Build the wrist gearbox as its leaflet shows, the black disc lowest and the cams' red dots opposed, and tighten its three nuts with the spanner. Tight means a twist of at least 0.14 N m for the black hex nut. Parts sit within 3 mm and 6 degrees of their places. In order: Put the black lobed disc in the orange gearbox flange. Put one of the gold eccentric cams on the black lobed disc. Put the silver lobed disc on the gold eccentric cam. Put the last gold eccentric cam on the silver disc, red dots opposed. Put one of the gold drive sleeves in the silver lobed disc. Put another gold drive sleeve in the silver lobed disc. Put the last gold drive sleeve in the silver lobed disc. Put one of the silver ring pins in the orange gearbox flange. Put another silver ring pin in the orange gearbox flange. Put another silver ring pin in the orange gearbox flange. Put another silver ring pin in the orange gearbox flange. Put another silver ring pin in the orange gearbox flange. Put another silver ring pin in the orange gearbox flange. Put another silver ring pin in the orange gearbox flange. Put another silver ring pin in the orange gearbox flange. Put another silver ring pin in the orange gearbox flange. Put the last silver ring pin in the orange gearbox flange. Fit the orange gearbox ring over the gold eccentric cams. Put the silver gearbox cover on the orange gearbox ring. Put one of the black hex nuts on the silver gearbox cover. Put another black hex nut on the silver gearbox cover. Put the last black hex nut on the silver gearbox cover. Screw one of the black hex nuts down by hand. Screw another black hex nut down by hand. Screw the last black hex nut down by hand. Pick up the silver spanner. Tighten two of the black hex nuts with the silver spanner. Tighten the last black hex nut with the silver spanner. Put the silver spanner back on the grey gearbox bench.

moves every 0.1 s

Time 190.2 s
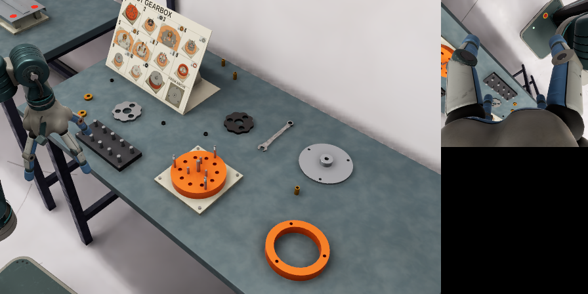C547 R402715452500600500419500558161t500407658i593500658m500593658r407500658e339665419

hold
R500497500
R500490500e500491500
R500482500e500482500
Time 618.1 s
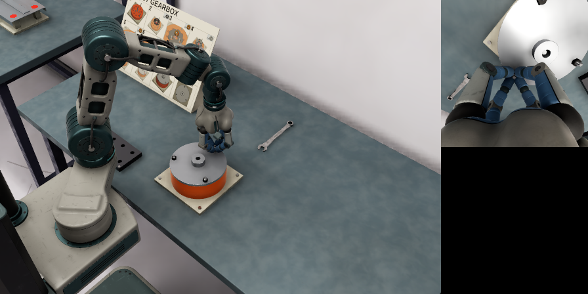C547 R498752493500600501431500573009t500485656i514500657m500513657r486500657e437653476

R500501499499562500500
R500501499500562500500
R500502499500563500500
R500502499500563501500
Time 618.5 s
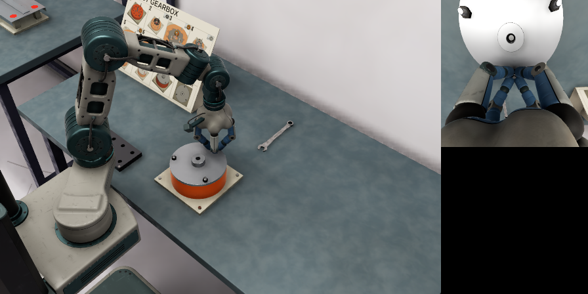C547 R498752493501600500513500599009t500485656i514500657m500513657r486500657e436653476

R500501499500562501500
R500501499500562500500
R500502499500562500500
R499501499500562500500e499504502
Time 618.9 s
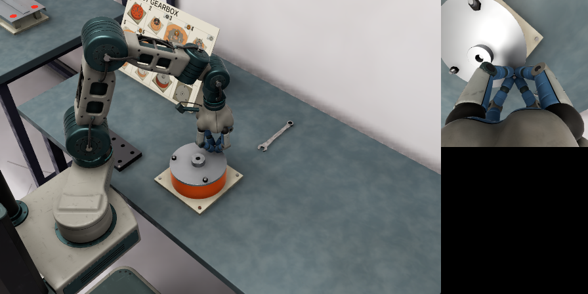C547 R498752493501600500586499552009t500485656i514500657m500513657r486500657e436653476

R499501499501562501500
R499501499501562500500
R500502500500561501500
R499501500500561501500
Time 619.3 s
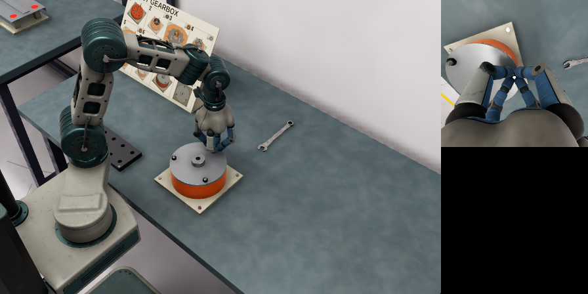C547 R498752493500600500594500465009t500485656i514500657m500513657r487500657e436654477

R499501500500562500500
R499501500500562500500
R500501500500561500500
R500501500500561500500
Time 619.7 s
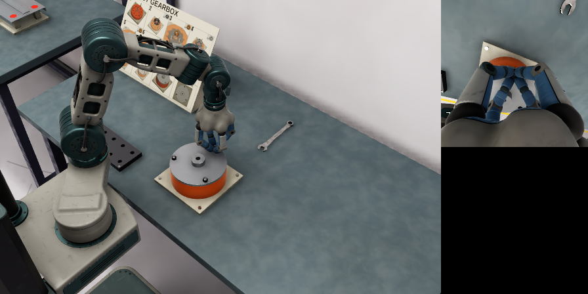C547 R498752493500600500541500409009t500485656i514500657m500513657r487500657e436654477

R500501500500561500500
R500501500500561500500
R500501500500561500500
R500501500500561499500
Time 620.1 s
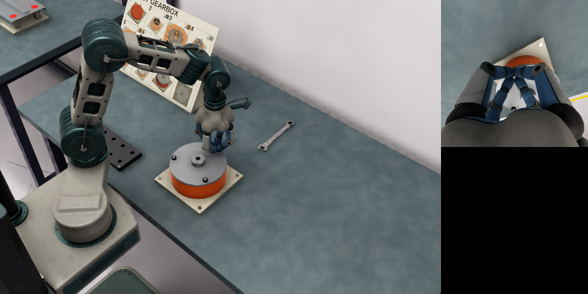C547 R498752493500600500446500416009t500485656i514500657m500513657r487500657e436654477

R500501500500548499500t500503498i495500497m500494497r506500497e498504501
R500501500500525500500t500499500i501500500m500501500r499500500
Rt500498500i502500500m500502500r498500500
Rm500502500r498500500
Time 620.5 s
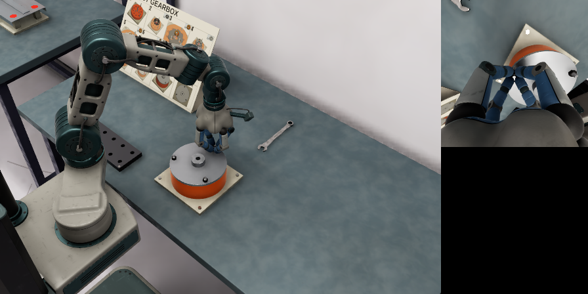C547 R498752493500600500415500447012t500484657i515500657m500514657r486500657e435655477

Ri501500500
hold
hold
R501499500500477500500i501500500
R501498500500453500500m500501500r499500500
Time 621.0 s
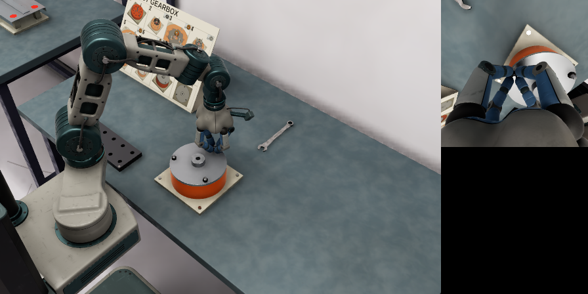C547 R498752493500600500417500444013t500483656i516500657m500515657r485500657e436655477

R501498500500443500500r499500500
R500499500500443500500t500501500
R500500500501444500500i501500500m500502500r499500500
R500500500501444500500t500499501r498500501
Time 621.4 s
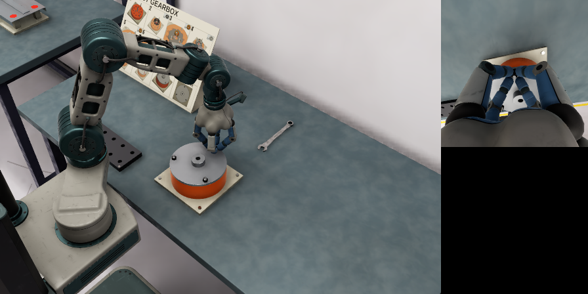C547 R498752493500600500493500400014t500484656i516500657m500516657r484500657e436655477

R500500500500444500500i502500501m500502501
R500500500500443500500t500498501
R500500500500443500500r499500500
R500500500500444500500e498502501
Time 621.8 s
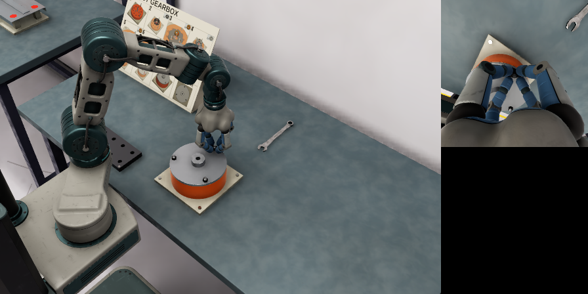C547 R498752493500600500569500428017t500482657i518500657m500518657r482500658e436654476

R500500500500444500500
R499500500500443500500
R501500499500443500500
R501500500500444500500
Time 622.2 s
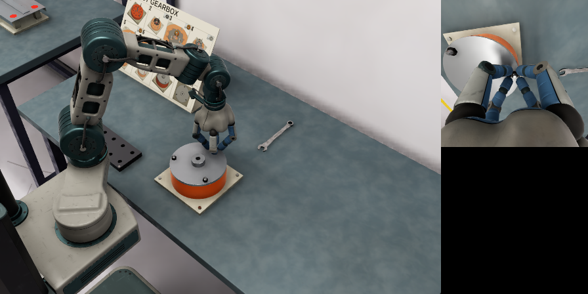C547 R498752493500600500600500503018t500482657i518500657m500518658r482500657e436654476

R500500500500444500500
R500500500500444500500
R500500500500443500500
R500500500500443500500
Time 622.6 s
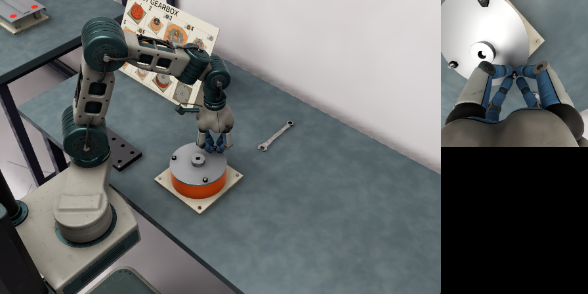C547 R498752493500600500566500575018t500482657i518500657m500518658r482500657e436654476

R500500500500444500500
R500500500500444500500
R500500500500444499500
R500500500500443499500e498501500
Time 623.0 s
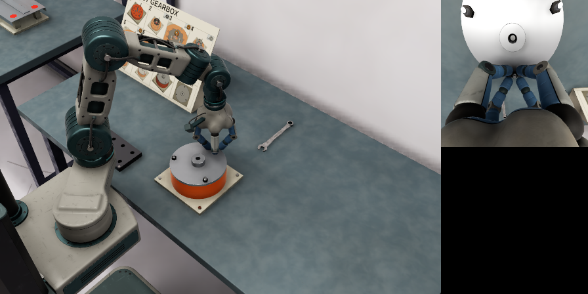C547 R498752493500600500489500599018t500482657i518500657m500518658r482500657e437653476

R500499500500443500500
R500499500500444500500
R500500500500444500500
R500500500500443500500
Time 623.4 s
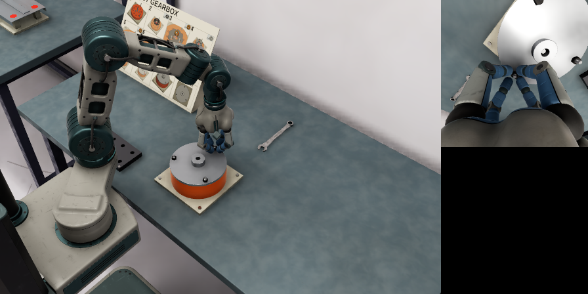C547 R498752493500600501419499559018t500482657i518500657m500518658r482500657e437653476

R500500500500443499500
R500501500500448499500
R500502500500467500500
R500503500t500505500i495500500m500495500r505500500
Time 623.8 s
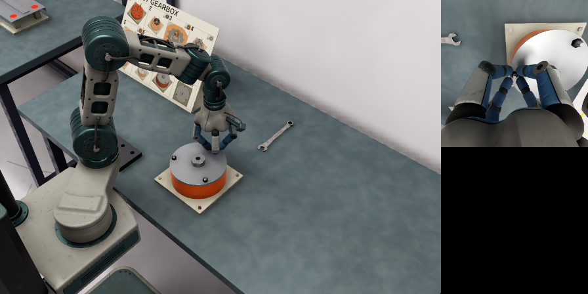C547 R498752493500600500400500493018t500482657i518500657m500518658r482500657e437652475

R500503500500498500500
Rt500501500m500495500
Rt500502499i499500500m500499500r501500500
Rt500505497i495500497m500495497r505500497
Rt500509496i491500495m500491495r509500495
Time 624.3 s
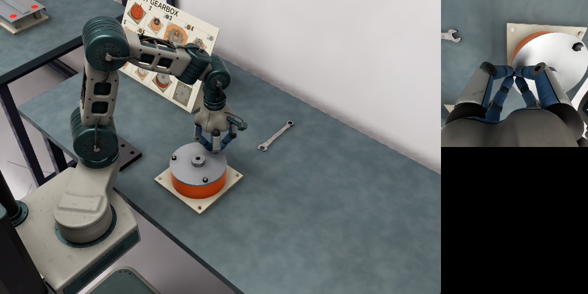C547 R498752493500600500400500491013t500484658i515500657m500515657r485500657e438652475

R500503500500505500500t500508497r508500496
R499502499500526500500t500507497i493500496m500492496r506500497
R499502499500548501500
R500502500500559501500t500504498i492500496r507500496e499504503
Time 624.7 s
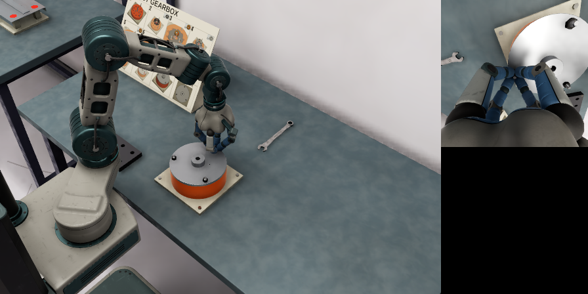C547 R498752493500600500406500535009t500487657i514500657m500514657r486500657e437652475

R499502500500562501500
R499502500500563500500
R500502500500563500500
R500502500500562501500
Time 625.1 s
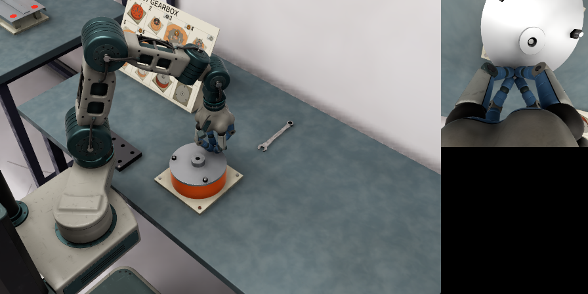C547 R498752493501600500469500595009t500487657i514500657m500514657r486500656e436653476

R500502500500562501500
R500502500500562500500
R500502500500562500500
R500502500500562500500
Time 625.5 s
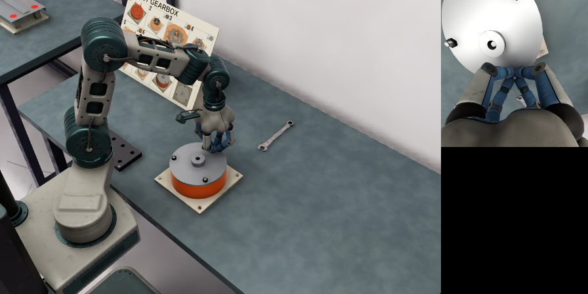C547 R498752493500600500554500584009t500487657i514500657m500514657r486500656e436654476

R500502500500563501500
R500502500500563500500
R500502500500562500500
R500502500500562500500
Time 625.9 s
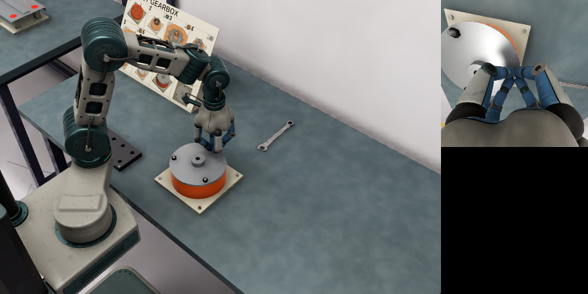C547 R498752493500600500600500510009t500487657i514500657m500514657r486500656e436654476

R500502500501562500500
R500502500501562500500
R500502500500562500500
R500502500500563501500e499505502
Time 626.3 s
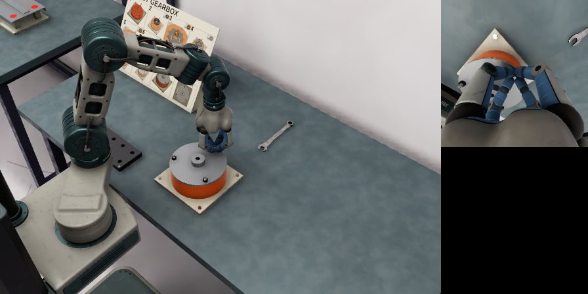C547 R498753493500600500578500437008t500487657i514500657m500514657r486500656e436654476

R500502500500563500500
R500502499500562500500t500503499i493501497m499493497r508501497
R500502499500562500500
R500502499500562500500
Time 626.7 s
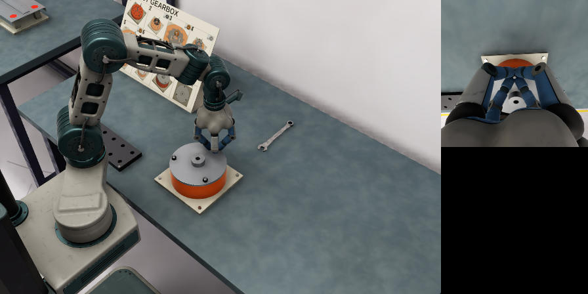C547 R498752493500600500488500401008t500487657i514500657m500514657r486500657e436655477

R500502500500563500500
R500502500500563500500
R500502499500558500500t500502499i495501498m499495498r505501497
R500502499500537500500t500501499i498500499m500498499r502500499
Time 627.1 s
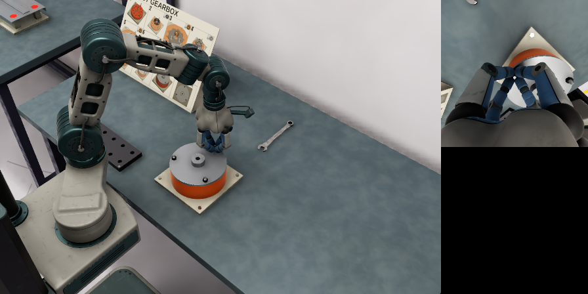C547 R498752493501600500419501441009t500486657i514500657m500514657r486500657e435655477

R500502499500515501500t500499500i501500500m500501500r499500500
Rt500497500i504500500m500503500r497500500
R500502500500501500500t500497500m500503500
hold
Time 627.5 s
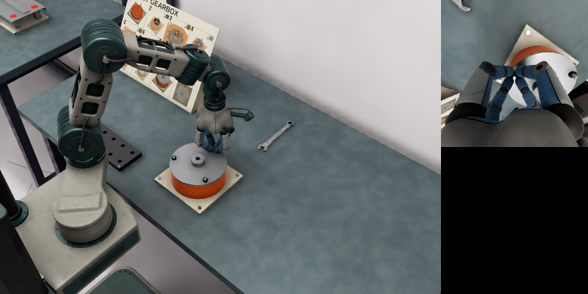C547 R498753493500600500416500446013t500483657i516500656m500515656r484500656e436655477

hold
Rm500502501
Ri502500501m500503501r498500501
hold
Rr497500501
Ri503500501m500503501
R500500500500487500500m500503501
R500499500500464500500m500503501
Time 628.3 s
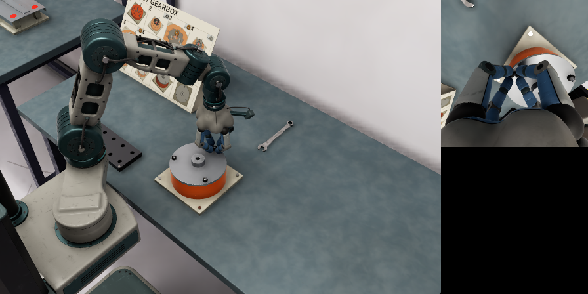C547 R498752493500600500424500435016t500483657i518500657m500518657r482500657e436655477

R500498499500447500500i502500501
R500498499500440500500i499500500m500499500r501500500
R500499500500439500500t500499500m500499500r501500500
R500500500500439500500r501500500e500503501
